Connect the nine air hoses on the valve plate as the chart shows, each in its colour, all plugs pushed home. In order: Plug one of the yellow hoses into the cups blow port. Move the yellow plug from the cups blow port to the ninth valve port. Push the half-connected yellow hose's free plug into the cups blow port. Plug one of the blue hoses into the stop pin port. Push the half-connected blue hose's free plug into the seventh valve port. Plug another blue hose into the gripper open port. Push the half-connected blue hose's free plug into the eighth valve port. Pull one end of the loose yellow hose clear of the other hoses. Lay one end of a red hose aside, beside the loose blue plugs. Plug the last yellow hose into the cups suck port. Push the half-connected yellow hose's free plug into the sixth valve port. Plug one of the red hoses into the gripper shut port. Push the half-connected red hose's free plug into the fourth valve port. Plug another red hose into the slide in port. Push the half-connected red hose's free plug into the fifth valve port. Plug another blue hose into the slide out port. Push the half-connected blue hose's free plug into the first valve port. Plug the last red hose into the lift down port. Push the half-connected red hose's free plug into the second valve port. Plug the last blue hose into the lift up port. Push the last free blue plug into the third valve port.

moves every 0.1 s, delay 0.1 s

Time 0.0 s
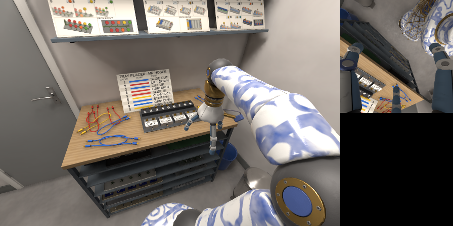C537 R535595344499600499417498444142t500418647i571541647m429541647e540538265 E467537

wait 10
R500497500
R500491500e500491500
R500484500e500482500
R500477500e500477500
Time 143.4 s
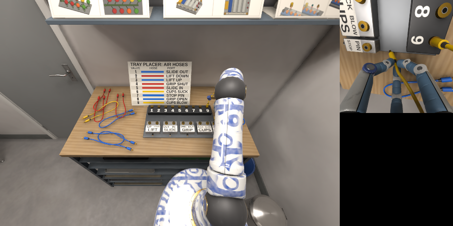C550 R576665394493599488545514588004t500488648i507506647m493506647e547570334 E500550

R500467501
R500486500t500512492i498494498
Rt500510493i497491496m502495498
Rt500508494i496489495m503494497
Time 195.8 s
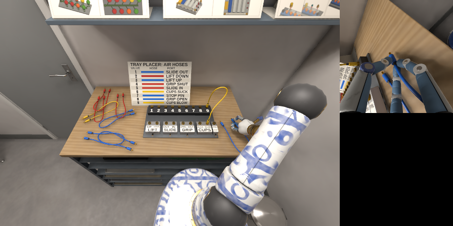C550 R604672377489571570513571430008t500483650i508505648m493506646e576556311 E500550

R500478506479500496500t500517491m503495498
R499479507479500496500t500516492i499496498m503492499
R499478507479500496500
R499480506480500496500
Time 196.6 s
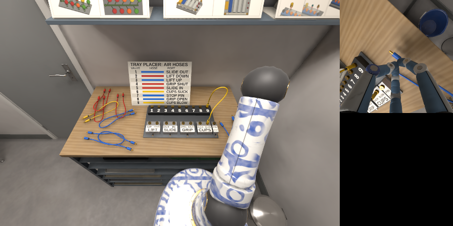C550 R604658380495595532517532407000t500498644i510504648m491502648e556552317 E500550

Ri497500498
Rt500497501
Rm501500499
hold
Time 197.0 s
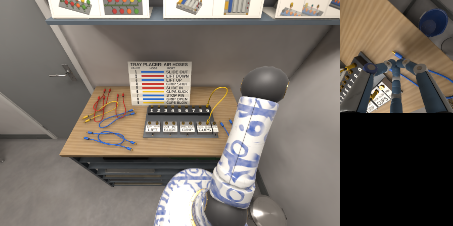C550 R604658380495595532517532407002t500490647i508504647m493504647e556552317 E500550

hold
hold
R500501499501500500500
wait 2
R500500500
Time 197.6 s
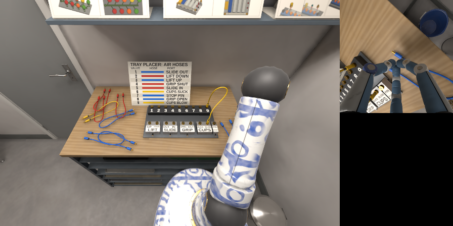C550 R604659380495594533517533407002t500490647i508504646m493504647e557552317 E500550

hold
R498496500498500500500t500498500i503502500m497502500
R491478500491497498500t500493500i508505500m492505500
R484461499484494496500t500487500i512507500m488507500
R482467498480494495500
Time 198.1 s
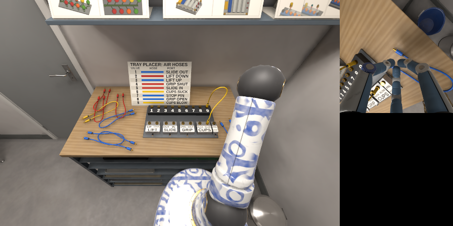C550 R601650380497598522522522405015t500484647i513508646m487508647e550550317 E500550

R485488498480494496500
R492520500486496498500
R498543500
R502545499
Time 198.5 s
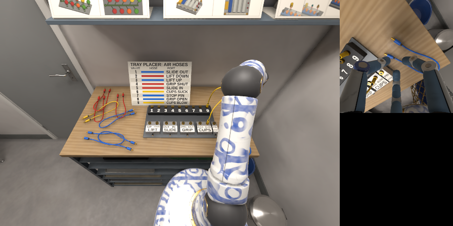C550 R597655379500600502528502404030t500477647i520511646m481511647e546557324 E500550

R501533499
R500518500
hold
hold
